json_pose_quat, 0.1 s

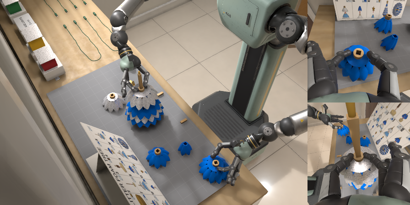R 633 -21 225, 10 86 -50, 99 -12 0, 21, tips 0 -21 145, 23 78 145, 0 17 146, -23 77 145. L 526 388 75, 84 -21 -50, -24 -97 1, 39, tips 0 30 145, 23 -98 133, 0 -27 146, -23 -100 131. Base. Camera 1007 752 1236, -30 -53 -80, -84 54 -5
{"right": {"position": [0.633, -0.021, 0.225], "rotation": [0.332, -0.649, -0.574, -0.374], "gripper": 0.021, "thumb": [0.000, -0.021, 0.145], "index": [0.023, 0.078, 0.145], "middle": [0.000, 0.017, 0.146], "ring": [-0.023, 0.077, 0.145]}, "left": {"position": [0.526, 0.388, 0.075], "rotation": [0.065, 0.859, -0.101, 0.497], "gripper": 0.039, "thumb": [0.000, 0.030, 0.145], "index": [0.023, -0.098, 0.133], "middle": [0.000, -0.027, 0.146], "ring": [-0.023, -0.100, 0.131]}, "base": [0.000, 0.000, 0.000]}

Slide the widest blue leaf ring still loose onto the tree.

{"right": {"position": [0.634, -0.020, 0.191], "rotation": [0.331, -0.649, -0.574, -0.374], "gripper": 0.006, "thumb": [0.000, -0.004, 0.139], "middle": [0.000, -0.007, 0.136], "ring": [-0.023, 0.078, 0.145]}, "left": {"position": [0.525, 0.388, 0.073], "rotation": [0.065, 0.860, -0.101, 0.497], "gripper": 0.019, "thumb": [0.000, 0.019, 0.145], "index": [0.023, -0.102, 0.129], "middle": [0.000, -0.016, 0.146], "ring": [-0.023, -0.103, 0.129]}}
